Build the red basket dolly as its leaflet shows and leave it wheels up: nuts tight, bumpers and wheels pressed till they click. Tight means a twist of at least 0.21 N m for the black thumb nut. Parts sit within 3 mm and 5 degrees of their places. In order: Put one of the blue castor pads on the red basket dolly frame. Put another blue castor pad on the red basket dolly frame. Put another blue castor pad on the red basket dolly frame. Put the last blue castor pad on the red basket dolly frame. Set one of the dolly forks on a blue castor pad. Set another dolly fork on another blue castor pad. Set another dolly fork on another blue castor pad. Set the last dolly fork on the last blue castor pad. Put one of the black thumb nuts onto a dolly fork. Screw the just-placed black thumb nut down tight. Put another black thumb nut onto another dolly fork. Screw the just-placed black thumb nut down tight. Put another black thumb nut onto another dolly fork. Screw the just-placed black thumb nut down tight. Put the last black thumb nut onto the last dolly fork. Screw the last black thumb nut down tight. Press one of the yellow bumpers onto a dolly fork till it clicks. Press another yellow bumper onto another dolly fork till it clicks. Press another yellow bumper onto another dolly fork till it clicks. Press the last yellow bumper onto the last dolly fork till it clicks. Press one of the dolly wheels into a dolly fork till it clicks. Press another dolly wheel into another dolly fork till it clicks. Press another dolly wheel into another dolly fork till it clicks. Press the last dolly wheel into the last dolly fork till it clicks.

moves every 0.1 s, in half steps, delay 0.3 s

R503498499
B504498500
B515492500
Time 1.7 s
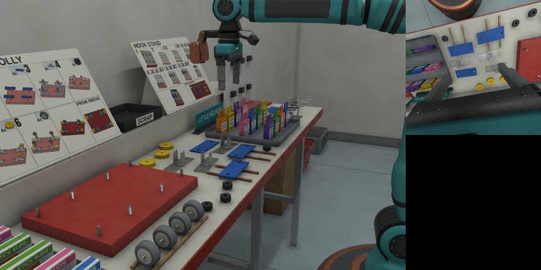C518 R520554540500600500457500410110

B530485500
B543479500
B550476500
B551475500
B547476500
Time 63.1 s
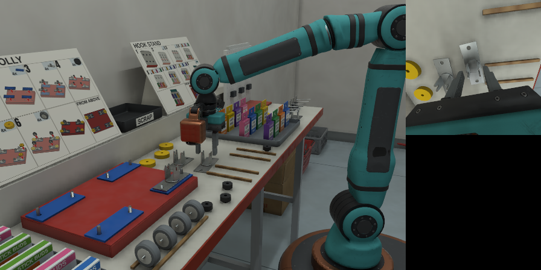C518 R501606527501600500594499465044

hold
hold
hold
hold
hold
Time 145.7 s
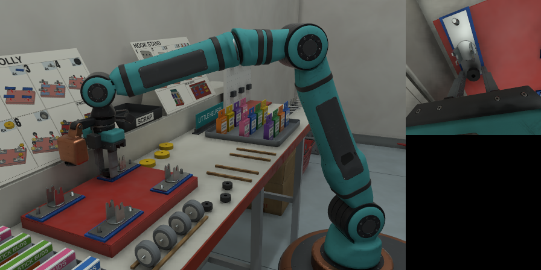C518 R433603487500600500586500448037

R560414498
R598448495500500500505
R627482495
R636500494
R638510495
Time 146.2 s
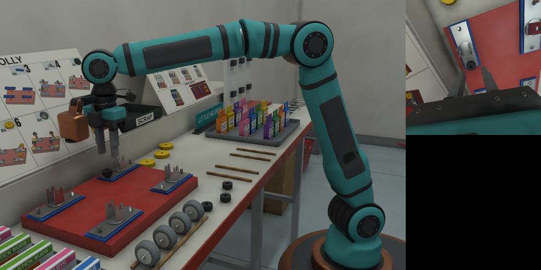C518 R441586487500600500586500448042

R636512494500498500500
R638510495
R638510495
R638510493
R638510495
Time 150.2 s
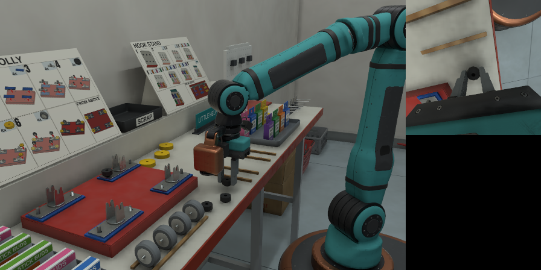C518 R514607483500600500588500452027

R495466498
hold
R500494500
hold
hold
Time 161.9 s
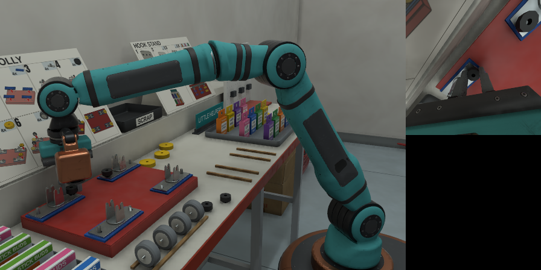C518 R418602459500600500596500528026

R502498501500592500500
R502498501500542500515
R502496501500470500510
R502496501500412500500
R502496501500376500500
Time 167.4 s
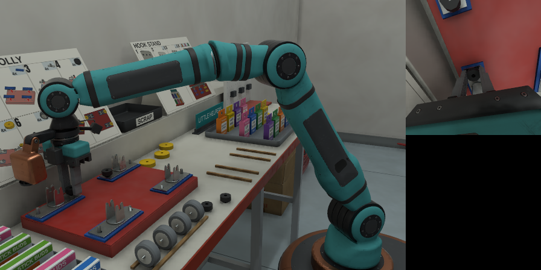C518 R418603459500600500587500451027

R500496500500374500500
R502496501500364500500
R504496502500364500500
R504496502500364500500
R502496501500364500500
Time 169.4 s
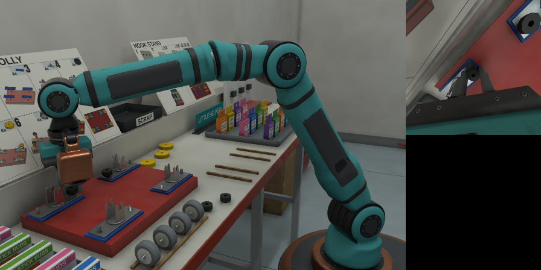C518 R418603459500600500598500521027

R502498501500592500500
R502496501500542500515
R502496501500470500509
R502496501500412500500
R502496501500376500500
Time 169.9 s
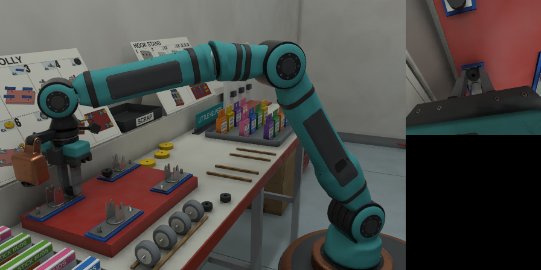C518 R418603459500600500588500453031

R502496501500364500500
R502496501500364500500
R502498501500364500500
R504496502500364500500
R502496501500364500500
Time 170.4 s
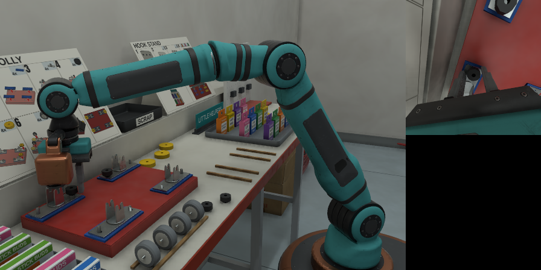C518 R418603459500600501591500541036

R502496501500364500500
R502496501501370498500
R502498501501406498500
R502498501500456500481
R503498499500530500500
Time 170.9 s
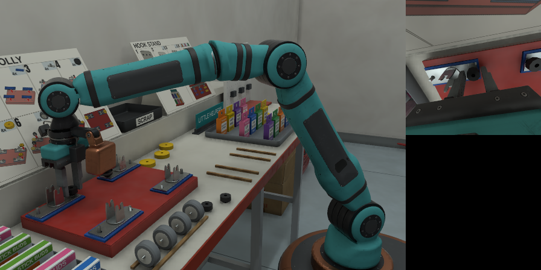C518 R418603459500600500522500598036

R504496502500588500500
R504496502500624500500
R504496502500634500500
R504496502500636500500
R504496502500636500500
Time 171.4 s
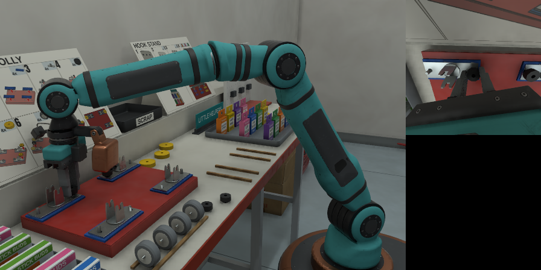C518 R418603459500600500541500591028

R503496499500636500500
R503496499500636500500
R503496499500636500500
R502496501500630500500
R502496501500592500500
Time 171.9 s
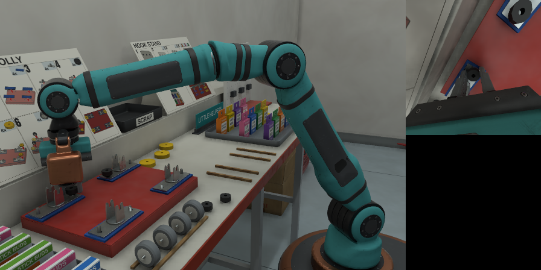C518 R418603459500600500600500502028

R500496500500542500514
R500496500500470500508
R500496500500414500500
R504496502500376500500
R504496502500364500500
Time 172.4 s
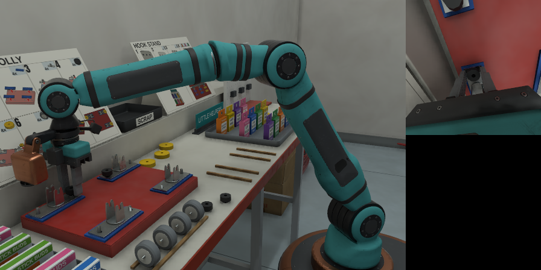C518 R418603459500600500593500464035

R504496502500362500500
R502498501500364500500
R502498501500364500500
R502496501500364500500
R503496499500364500500
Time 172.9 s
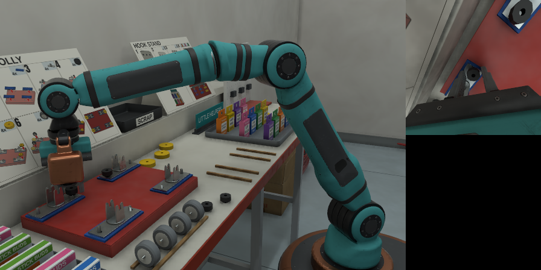C518 R418603459500600500580500560036

R503496499500372500500
R503496499500408500500
R502496501502456501481
R502496501502528501500
R502498501500586500500
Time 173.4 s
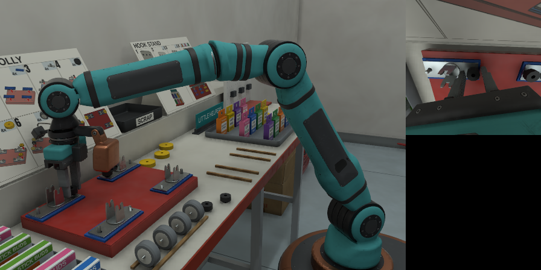C518 R418603459500600500507500600036

R502498501500624500500
R502498501500634500500
R502498501500636500500
R502498501500636500500
R502498501500638500500
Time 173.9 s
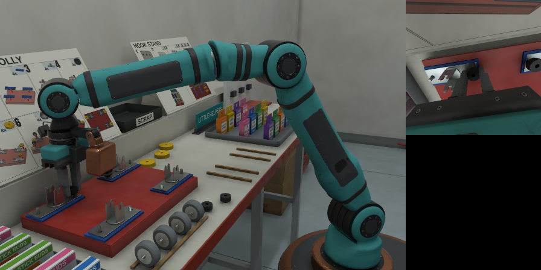C518 R418603459500600500558500582026

R502498501500636500500
R502498501500636500500
R502498501500628500500
R502498501500592500500
hold
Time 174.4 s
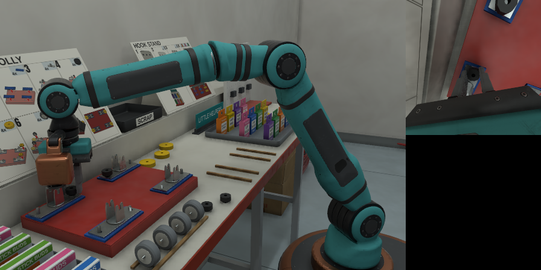C518 R418603459500600500598500482026

hold
hold
hold
R502498501500456500515
R502498501500410500510
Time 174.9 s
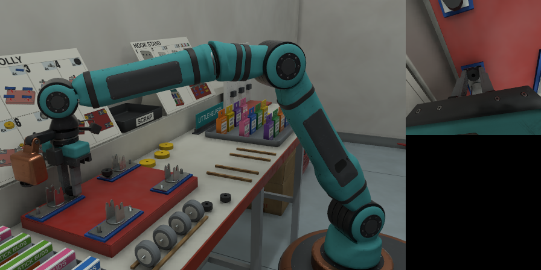C518 R418603459500600500589500453026

R502496501500374500500
R502494501500364500500
R502494501500364500500
R502496501500364500500
R502498501500364500500
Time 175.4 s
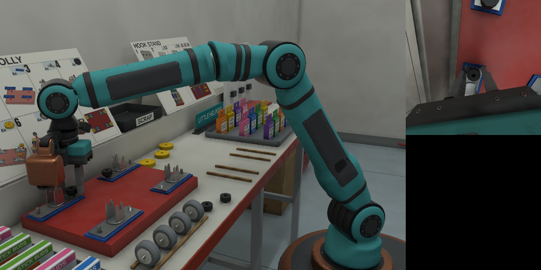C518 R418603459500600501597500524036

R504496502500364500500
R502496501500364500500
R502496501501370498500
R502498501501406498500
R502498501500456500481
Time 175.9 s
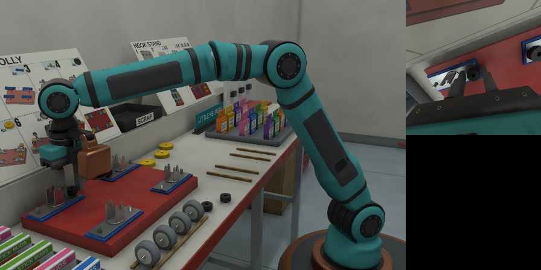C518 R418603459499600500539500592036

R504496502500530500500
R504496502500588500500
R504496502500624500500
R504496502500636500500
R504496502500638500500
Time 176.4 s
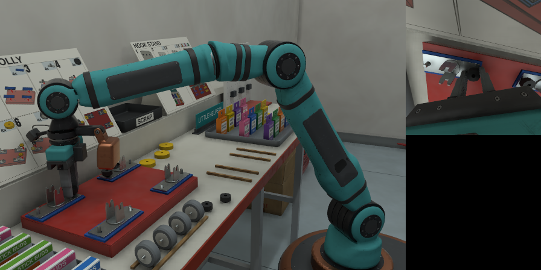C518 R418603459500600500520500598028

R504496502500636500500
R503496499500636500500
R503496499500636500500
R503496499500636500500
R502496501500628500500
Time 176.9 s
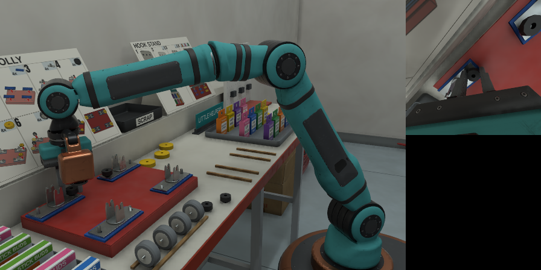C518 R418603459500600500597500524028

R502496501500592500500
R500496500500542500515
R500496500500470500508
R502496501500412500500
R504496502500376500500
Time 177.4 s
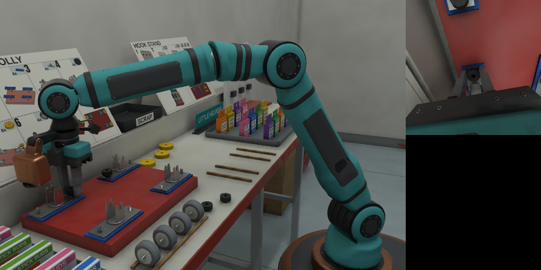C518 R418603459500600500589500455038

R504496502500366500500
R502496501500364500500
R502496501500364500500
R503496499500364500500
R503496499500364500500
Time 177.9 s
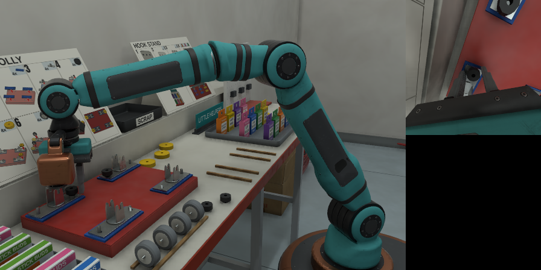C518 R418603459500600500590500544036

R502498501500364500500
R502498501500370500500
R502496501500406500500
R502496501502456501481
R502496501502528501500
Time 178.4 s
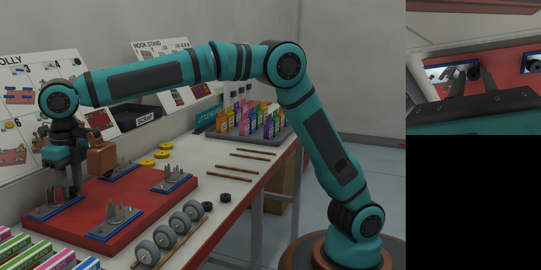C518 R418603459500600500519500598036

R502496501500586500500
R504498502500624500500
R502498501500636500500
R502498501500638500500
R502498501500636500500
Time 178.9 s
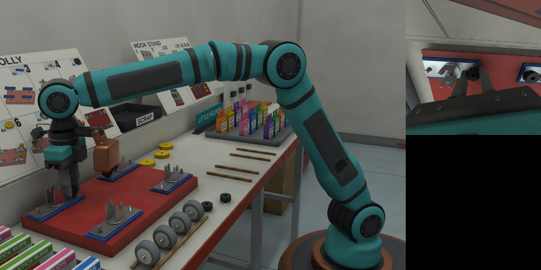C518 R418603459500600500538500593027

R502498501500636500500
R502498501499636502500
R502498501499636502500
R503496499499630502500
R503496499499592502500
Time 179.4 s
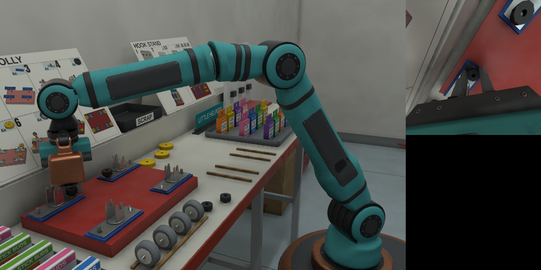C518 R418603459501600500599499515026

R500496500499542502515
R500496500499470502510
R500496500499412502500
R504496502500376500500
R504496502500364500500
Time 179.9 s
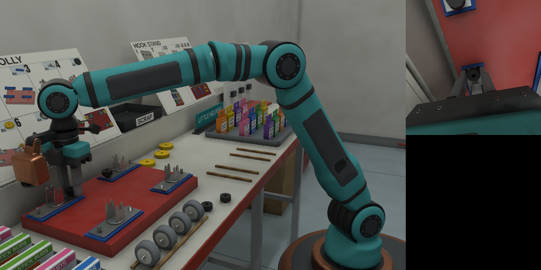C518 R418603459500600500594500467036

R502498501500364500500
R502498501500364500500
R502496501500364500500
R502496501500364500500
R502496501500364500500
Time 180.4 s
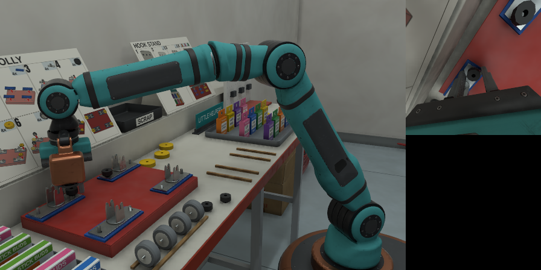C518 R418603459500600500584500554036

R502496501500370500500
R503496499500406500500
R503496499500456500481
R503496499500528500500
R504498502500586500500
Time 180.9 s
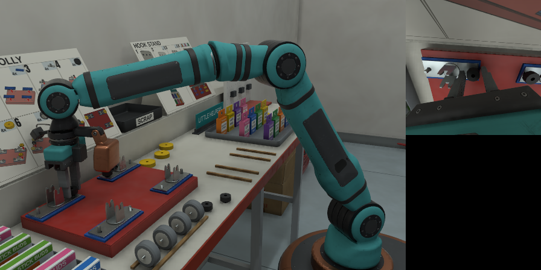C518 R418603459500600500499500600034

R504498502500624500500
R504498502500636500500
R504498502500638500500
R502498501500636500500
R502498501500636500500
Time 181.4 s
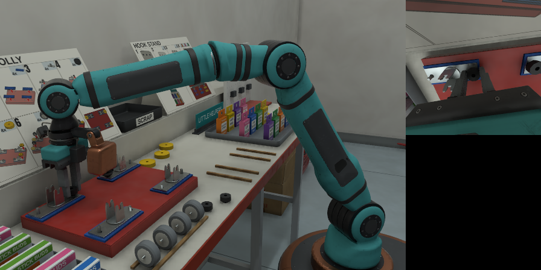C518 R418603459500600500555500583027

R502498501500636500500
R502498501500636500500
R502498501500630500500
R502498501500592500500
hold
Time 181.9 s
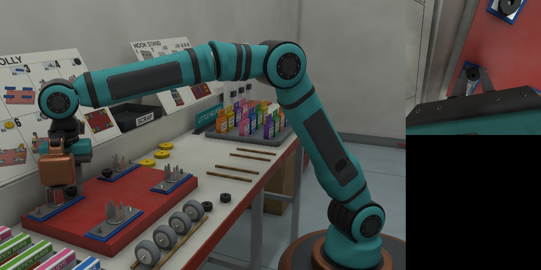C518 R418603459500600500600500495027

hold
hold
hold
R502498501500456500514
R500498500500410500508
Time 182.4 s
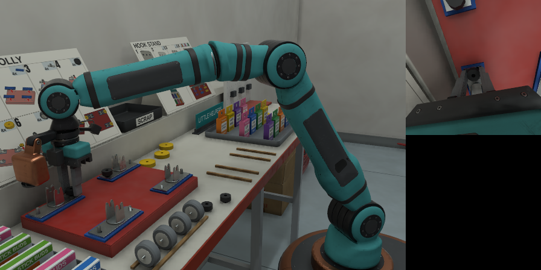C518 R418603459500600500590500456027

R502498501500374500500
R502496501500364500500
R504494502500364500500
R502496501500364500500
R502496501501364498500
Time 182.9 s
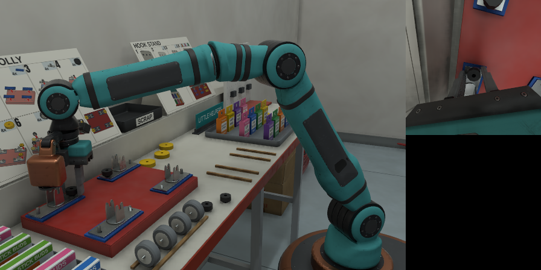C518 R418604459500600500599500517035

R502496501501364498500
R502496501500364500500
R502496501500370500500
R502496501500406500500
R503496499500456500481
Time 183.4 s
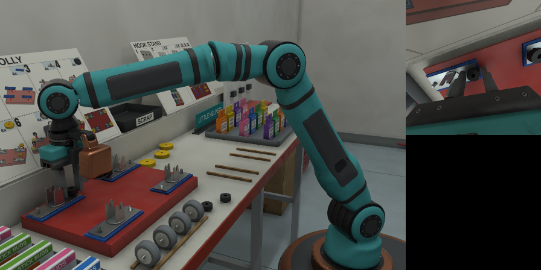C518 R418603459500600500536500593035

R503498499500528500500
R504498502502586501500
R504498502502624501500
R504498502500636500500
R504498502500638500500
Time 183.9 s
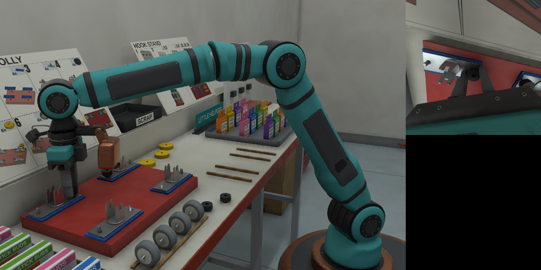C518 R418603459500600500526500597027

R502498501500636500500
R502498501500636500500
R502498501500636500500
R502498501499636502500
R502498501499630502500
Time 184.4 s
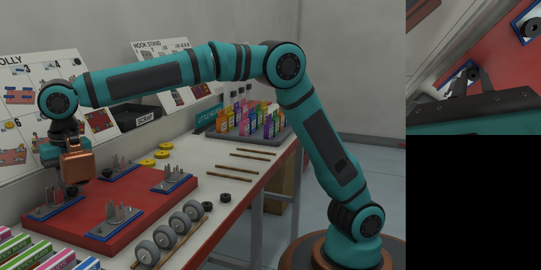C518 R418603459500600500593499537027

R502498501499592502500
R502498501499542502515
R500498500499474502509
R502496501500424500500
R502494501502392501500
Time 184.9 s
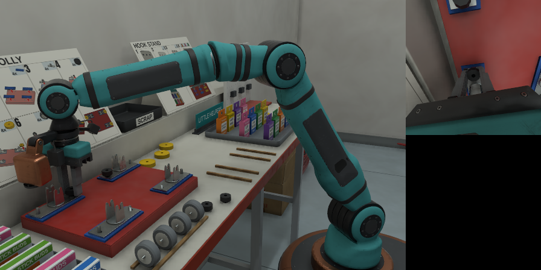C518 R418604459500600500591500459041

R502494501500382500500
R503496499500380500500
R502498501500380500500
R502498501500380500500
R502496501500386500500
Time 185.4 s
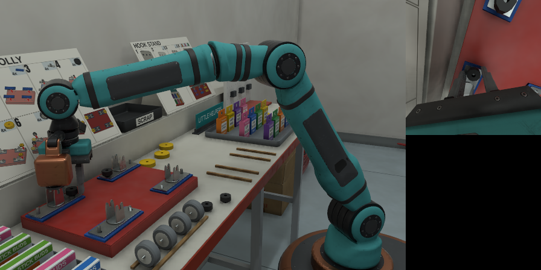C518 R418604459500600500593500537036

R502496501500418500500
R504496502500462500481
R504496502500524500500
R502496501500576500500
R502496501500608500500
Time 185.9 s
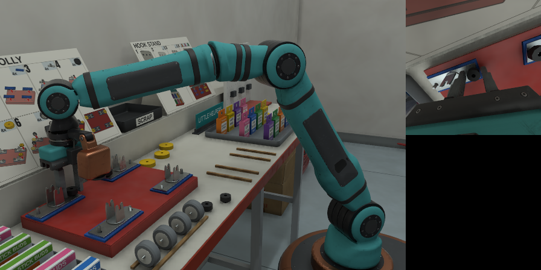C518 R418604459500600500554500584032

R502496501500620500500
R502496501500620500500
R502496501500622500500
R502496501500622500500
R502496501500618500500
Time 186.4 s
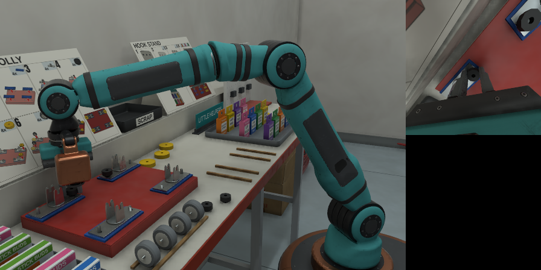C518 R418604459500600500596500529026

R503496499499586502500
R500498500499542502508
R502498501499480502500
R502496501500432500500
R504496502500400500500
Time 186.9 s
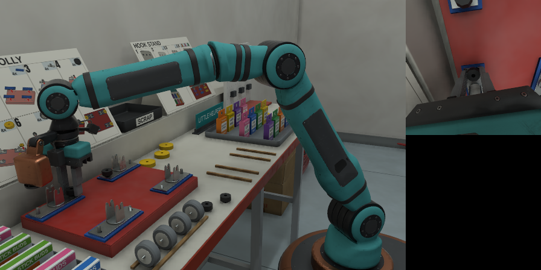C518 R418604459500600500592500460036

R502496501500390500500
R502498501500388500500
R502496501500388500500
R502496501500388500500
R502496501500388500500
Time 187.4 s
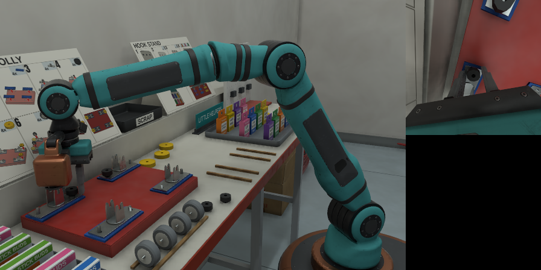C518 R418604459500600500597500524036

R502496501500390500500
R502496501500394500500
R502496501500424500500
R502496501500464500481
R503498499500520500500
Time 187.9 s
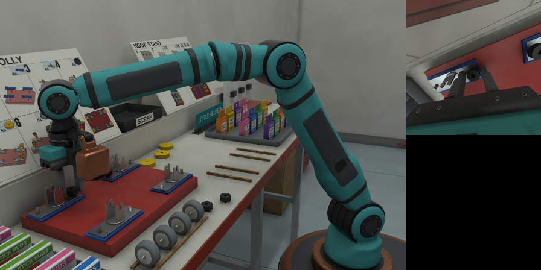C518 R418604459500600500540500592036

R504498500500558500500
R504498500500568500500
R502496501500554500500
R502496501500530500500
R502496501500514500500
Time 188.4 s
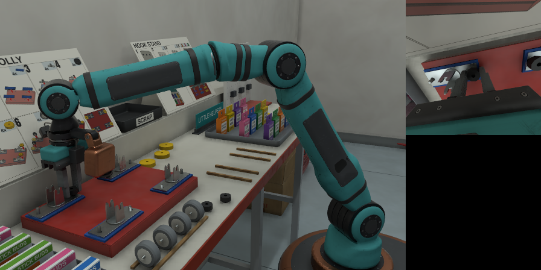C518 R418604459500600500557500582027

hold
hold
hold
R502496501500530500500
R502496501500560500500
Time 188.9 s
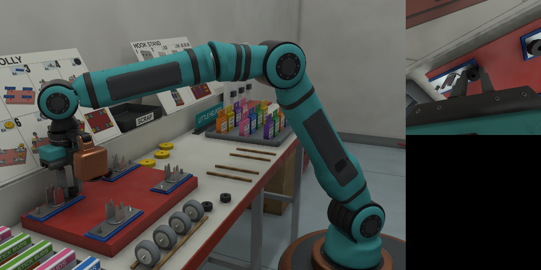C518 R418604459500600500565500576026

R502496501500584500500
R503496499499594502500
R503496499499596502500
R503496499499592502500
R502496501500576500500
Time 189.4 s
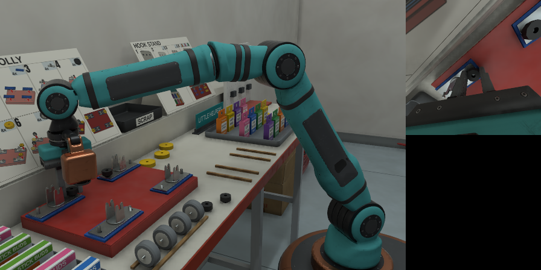C518 R418604459500600500592499539028

R502498501500554500500
R502498501500528500500
R502498501499512502500
hold
hold
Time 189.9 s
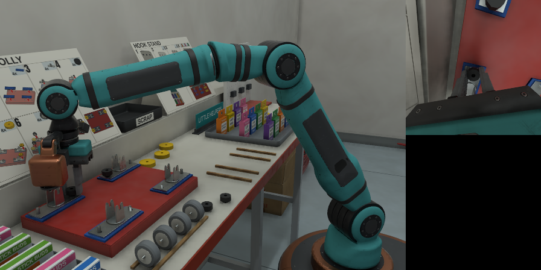C518 R418604459501600500600499496026

hold
R502498501500544500500
R502498501500582500500
R502496501500590500500
R502496501499566502500
R502496501501536503500
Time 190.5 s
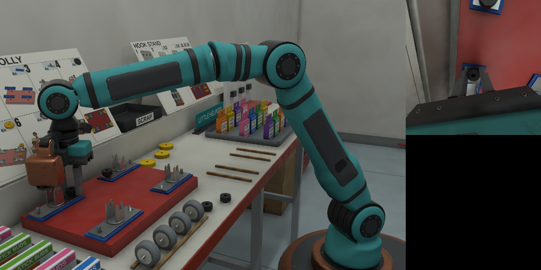C518 R418604459501600500597499476028

hold
hold
hold
R502496501500500500514
R502496501500500500509
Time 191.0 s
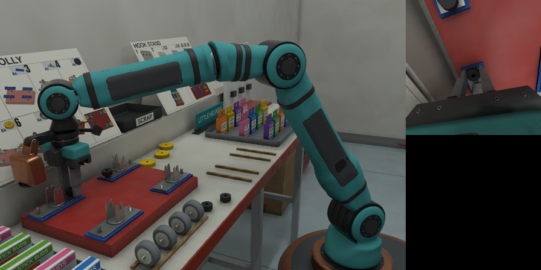C518 R418604459500600500586500449027

hold
hold
R502492501
R502472501
R504444502500498500500
R513410501500496500500
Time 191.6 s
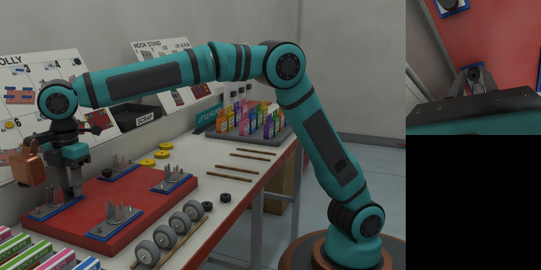C518 R418604459500600500586500449036

R527394503499492502500
R562412503499492502500
R600446507500490500505
R627480510500490500500
R635498511500490500500
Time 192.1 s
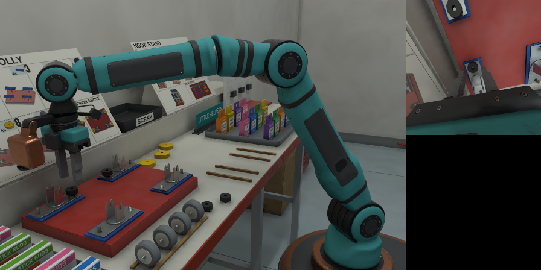C518 R420589459500600500587500451036

R638508510500492500500
R638510508500492500500
R638510508501492498500
R639508511499492497500
R638508510498492499500
